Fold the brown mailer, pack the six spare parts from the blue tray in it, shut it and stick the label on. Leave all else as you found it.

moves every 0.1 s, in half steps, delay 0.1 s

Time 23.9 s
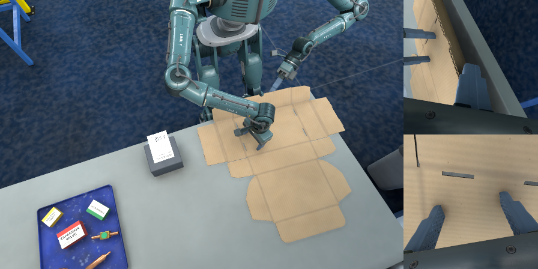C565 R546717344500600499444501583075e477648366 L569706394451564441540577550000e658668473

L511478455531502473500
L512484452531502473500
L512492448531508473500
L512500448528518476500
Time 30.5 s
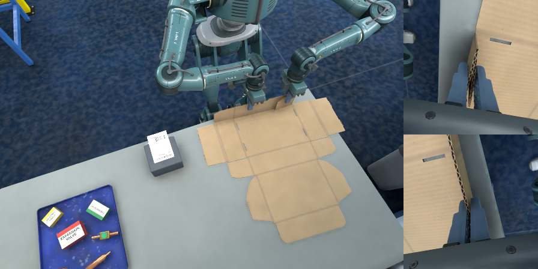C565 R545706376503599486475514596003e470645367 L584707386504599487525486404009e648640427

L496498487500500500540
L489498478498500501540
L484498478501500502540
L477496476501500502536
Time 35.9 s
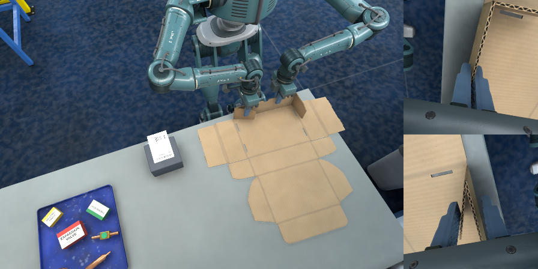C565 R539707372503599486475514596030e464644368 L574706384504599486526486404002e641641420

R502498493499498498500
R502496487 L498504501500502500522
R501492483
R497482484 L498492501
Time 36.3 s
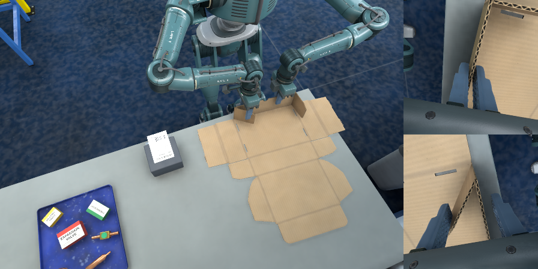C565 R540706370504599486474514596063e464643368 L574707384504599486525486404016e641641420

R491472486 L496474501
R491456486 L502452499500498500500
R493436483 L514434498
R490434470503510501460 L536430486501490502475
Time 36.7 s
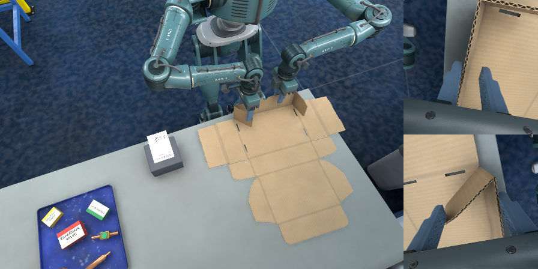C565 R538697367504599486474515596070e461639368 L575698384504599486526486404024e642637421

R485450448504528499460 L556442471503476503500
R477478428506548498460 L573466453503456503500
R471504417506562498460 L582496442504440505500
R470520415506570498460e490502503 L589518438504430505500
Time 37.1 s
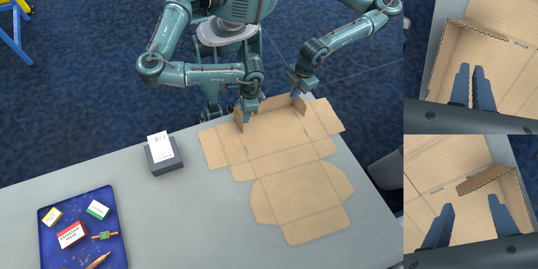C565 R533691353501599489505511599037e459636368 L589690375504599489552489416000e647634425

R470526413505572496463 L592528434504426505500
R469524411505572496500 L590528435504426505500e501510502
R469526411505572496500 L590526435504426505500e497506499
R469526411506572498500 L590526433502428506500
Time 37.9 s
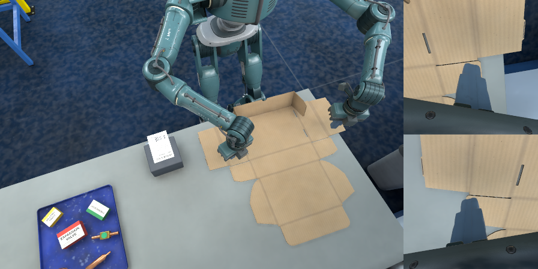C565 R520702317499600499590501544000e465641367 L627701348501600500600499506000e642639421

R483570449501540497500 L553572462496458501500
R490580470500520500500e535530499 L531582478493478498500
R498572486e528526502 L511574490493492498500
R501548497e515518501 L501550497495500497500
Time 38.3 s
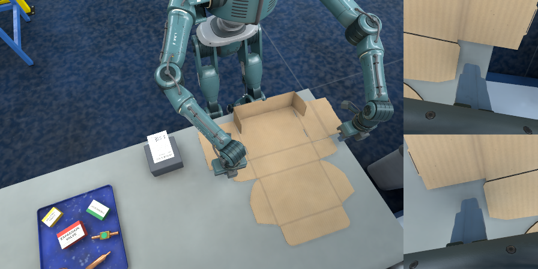C565 R517716309500600500597500526000e472647367 L634716342500600497596500527000e636646418

R501524502 L499524498
L499508498
hold
hold
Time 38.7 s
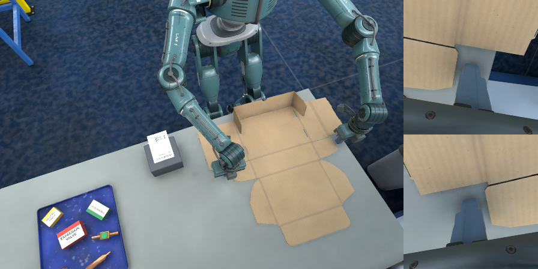C565 R517718309500600500597500526000e473648367 L634718342501600496596500526000e635648418

R510504493 L498504492496498499500
R520500485502496499500 L494500487493498498500
R525500486 L489500487
R518500496500498500500 L486500488
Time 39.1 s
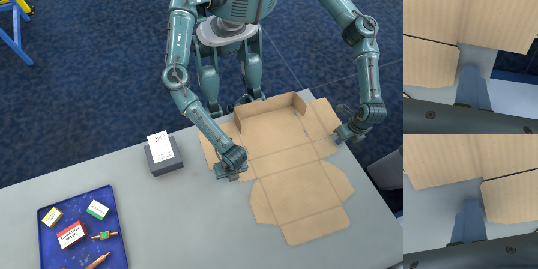C565 R520718307500600501596500528000e477648366 L634718341502600494596500528000e636648418

R513500502 L485500492498500501500
R511500503 L486500494
R509500503
R509498503 L491498497
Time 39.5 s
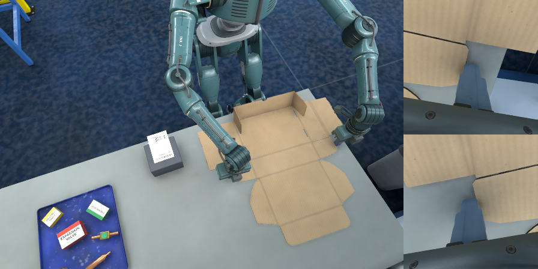C565 R521718307499600500596501527000e478648366 L632718340503600493596499528000e635648417

R509488503 L491488497501500502500
R511476503 L489478497503502503500
R514466504 L484466497503502503500
R518462505 L482462495503502503500
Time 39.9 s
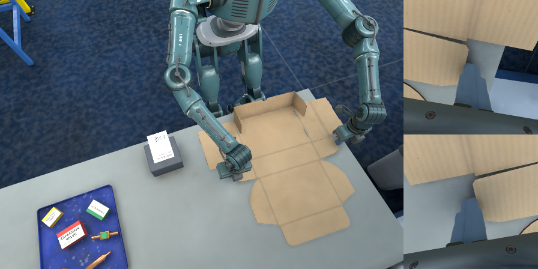C565 R522715307499600500596501527000e478647366 L632715340503600494596499528000e635647417

R523458507 L477460493504500505500e493474490
R528458508 L470458491504500505500
R533460510 L463460491503502503500
R537464511 L461466490503502503500
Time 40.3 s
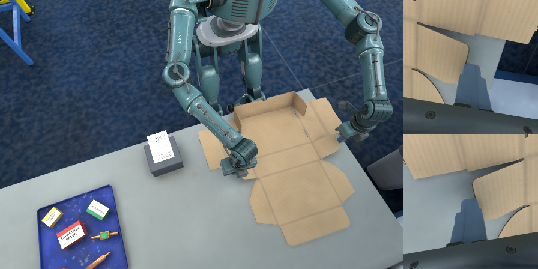C565 R526705309499600500596501527000e478643365 L628705339502600497596499528000e633641415

R540472512 L459474490
R535482510501500496500 L465482490500502506500
R500500500505500484500 L500502500495502518500
R460518488509500470500 L537520511491502530500
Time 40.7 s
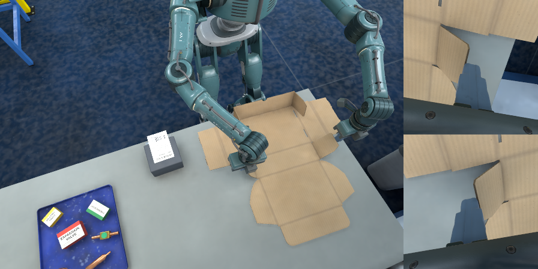C565 R530701310504600501596496528000e478642365 L624700337497600496596504527000e632639414

R442534483511500463500 L554536518486500536500
R453544486511500463500 L545542515480502536500
R479554492511500463500e479534513 L523552507477502533500
R502552499509500463500e493534511 L500552500476502531500
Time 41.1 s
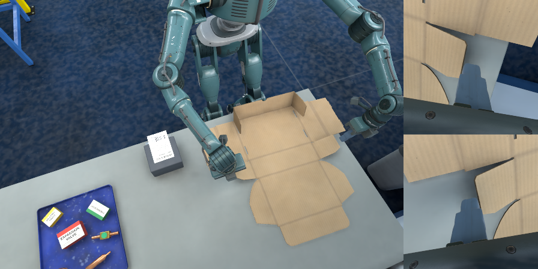C565 R521708307526596508592472526000e470647367 L633708340475596486593528525000e640645421

R528532508508500466500 L472532492480504530500
R547504514505500471500 L454504488488504527500
R558476517505500484500 L441476481497502518500
R562460518 L438460482507500508500
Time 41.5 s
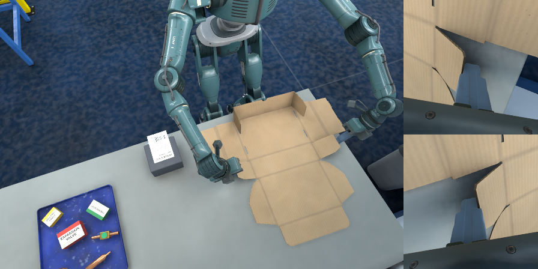C565 R529712310548587513583450524000e470653369 L625712338455586477585550519000e641653425

R567454520 L433454480509500503500e478474469
R573466523 L428466479509500503500e473476469
R575484524 L426484478
R579498523 L425500476
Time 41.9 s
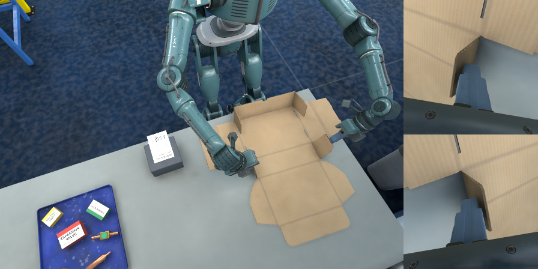C565 R543704314548587514583450524000e474651367 L610704334453586482584550521000e636649419

R569516520 L433518480499500498500
R558534517 L440534484495500497500
R544546513 L456546487493500498500
R533544510 L468546491493500498500
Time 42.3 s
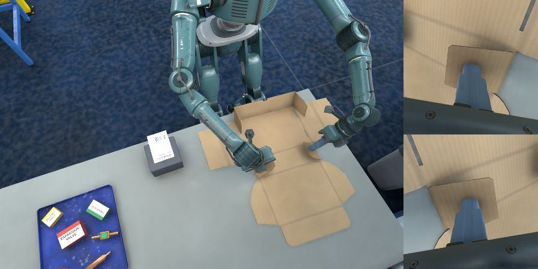C565 R556710317548587514583450524000e483654368 L598710330454586480584550520000e630653416

R516530505 L484528495
R505512503
hold
hold
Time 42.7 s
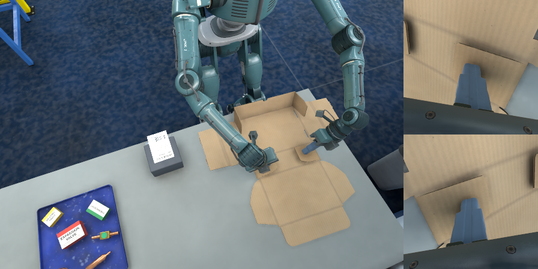C565 R558714318548587514583450524000e486656368 L595714329454586478585550519000e628654416

hold
R488480495e486484494 L511480503
R474458492 L525460507
R456446487 L544448511
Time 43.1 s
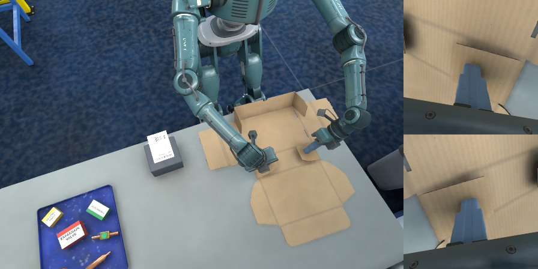C565 R557711317548587514583450524000e485655368 L597711330454586478585550519000e629654416

R443450485 L558452517
R425462476 L576462522
R411476478501500502500 L586476531501500497500e548480531
R396492498497500516500 L587492556508500487500
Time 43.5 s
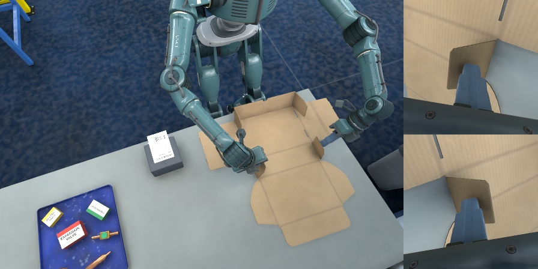C565 R541702313548587513584451524000e472650367 L613702335455587478585549519000e640649422

R385504522493500530500 L583504580514500472500
R379512537489500537500e404476523 L582510598518498465500
R374514541488500540500 L583514601519498462500
R372514539488500542500 L586514603521498462500
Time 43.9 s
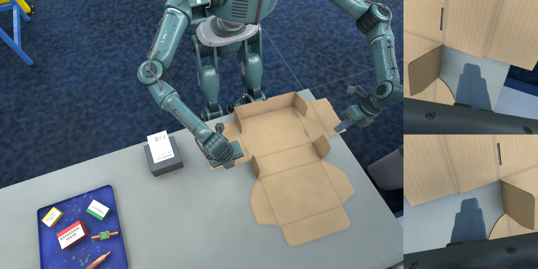C565 R516703319525597506593474527000e453645372 L631703353476596488593526525000e653645435

R376520540490498541500 L583518601522498464500
R396540542491498532500 L566540592515498470500e533488550
R423564542495500523500 L542564577512500479500e522502541
R457568535 L519568553507500489500e510520530
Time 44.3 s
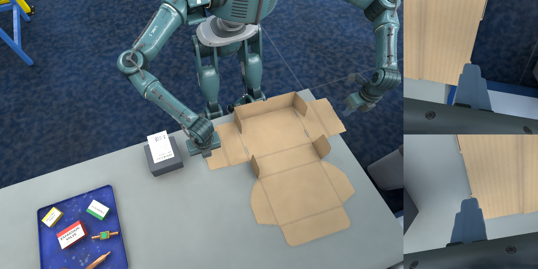C565 R496709327503600500596497528000e442643377 L644709371497600498596504527000e659642444

R483556525 L504556530e502520514
R495532512 L498534513e500512506
hold
R498508501501500502500
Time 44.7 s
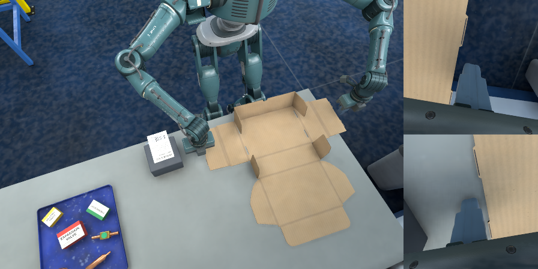C565 R492718331501600500596499528000e438646381 L645719376500600500596501528000e661646448

hold
hold
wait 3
L497500499
hold
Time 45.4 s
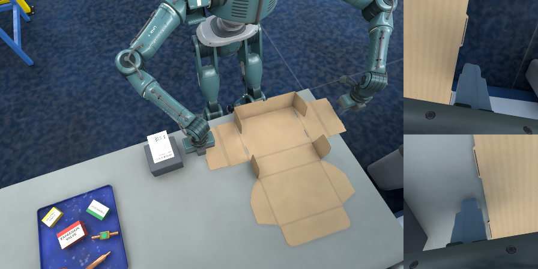C565 R492718331500600500596500528000e438646381 L645719376499600500596501528000e661646448

L499500498
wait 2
R505504503 L499498496
R509500503 L498496492
R514500504 L493496492
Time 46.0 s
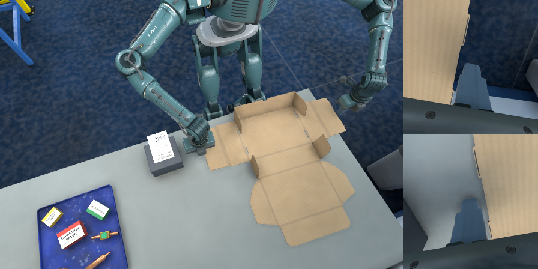C565 R492718331500600500596500527000e438646381 L645719376499600500596501528000e660646448

R516500503 L490498495
R516500503 L489500497
R514498504 L489500497
L491502499
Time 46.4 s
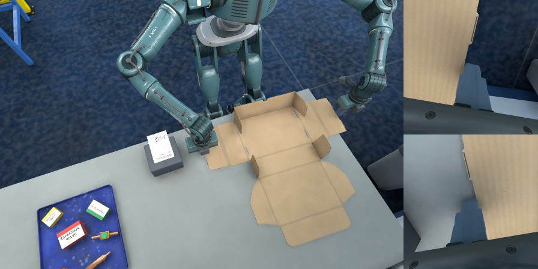C565 R495718332499600500596500527000e440647380 L643718375500600500596500528000e660646446

L491500499500502500500
R509490501 L489488497
R511478503 L486476496
R518470505501500491500 L481468494497500509500
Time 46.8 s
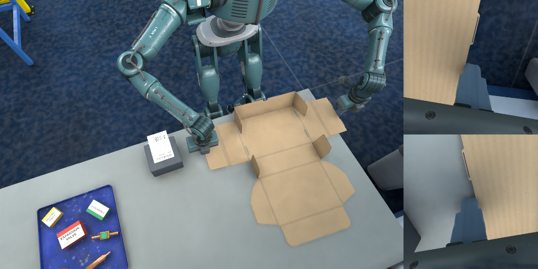C565 R495716332499600500596501527000e440646379 L643716375501600500596499528000e660645446

R525466507504500486500 L474468492497500516500
R532466509506498481500 L470466491494502519500
R537466509506498479500 L465468488494502521500
R544472513505498477500 L458472486494500521500
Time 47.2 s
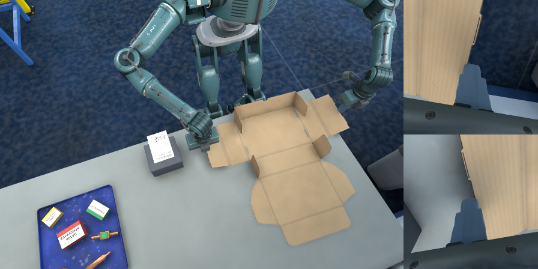C565 R497709333507600502596492527000e438644380 L640709374492600498596508528000e661643448

R550476513506498479500 L451478484494500521500
R557484515506498481500e508498493 L446486484495502516500
R560494516506498486500 L444494482496502514500
R553492514 L451492484
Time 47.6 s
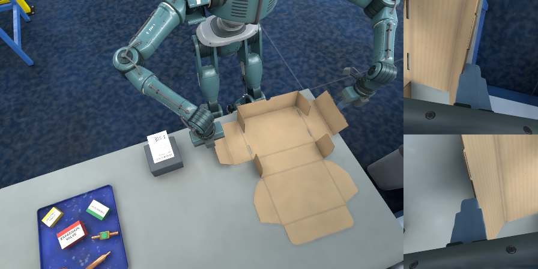C565 R506704335518598505595481527000e439643379 L631704371482598495595519527000e661644447

R549488516 L454488488
R535492510 L470494491
R511498503 L491498497
R479504494497500505500 L521504508503500495500e504492505
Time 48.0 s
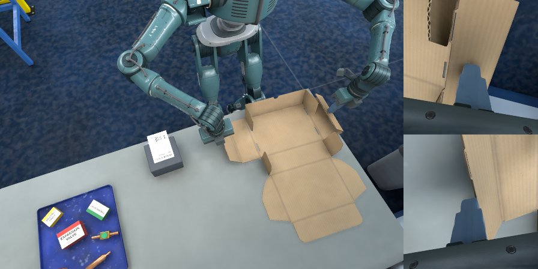C565 R513703337519598506594480527000e442644378 L625703369481598495594520527000e659644444

R456508487496500514500 L547508514504500486500e507486508
R441510481494500519500 L560510516506500481500
R437510480494500521500 L562510518506500479500
R438502482494500519500 L561502518505500482500
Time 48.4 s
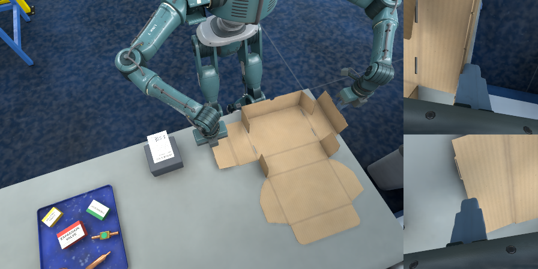C565 R502705334507600502596492527000e439643379 L636704373492600498596508527000e661641446

R444486484495500516500 L556488518503500484500
R461464490 L540464512503500491500
R479450492 L521450506
R491464497 L509462501
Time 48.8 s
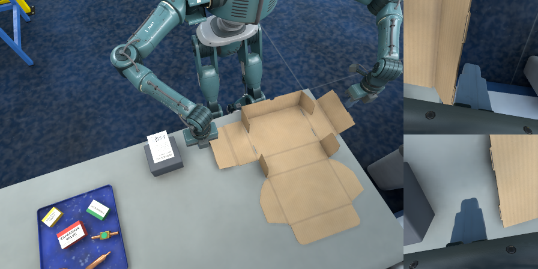C565 R493700332500600500596500527000e437641380 L644700375500600500596500527000e662639448

R497486499
hold
hold
hold
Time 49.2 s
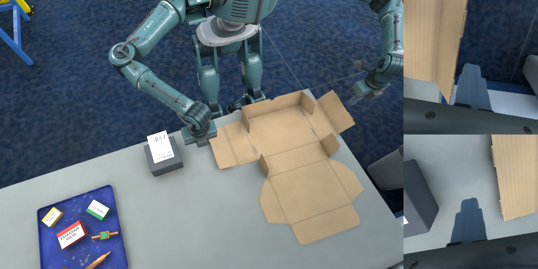C565 R493697331500600500596500527000e436639381 L645697375500600500596500527000e662638449

hold
hold
L501502502
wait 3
R532496507498500501540 L490496482497500499530
